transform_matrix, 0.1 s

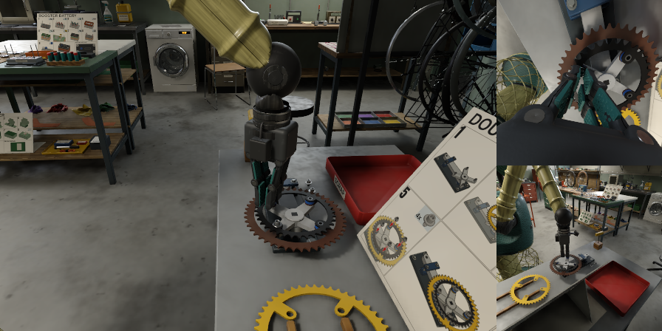R 530 -475 967, 0 0 -100, 4 -100 0, 9. Base. Camera 75 -714 1312, 74 47 -48, 53 -85 0
matrix: 0.999 0.039 -0.004 0.530 0.039 -0.999 -0.004 -0.475 -0.004 0.004 -1.000 0.967; gripper: 0.009
base: 0.000 0.000 0.000

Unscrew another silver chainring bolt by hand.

matrix: 0.855 0.519 -0.002 0.532 0.519 -0.855 0.000 -0.482 -0.001 -0.001 -1.000 0.966; gripper: 0.006
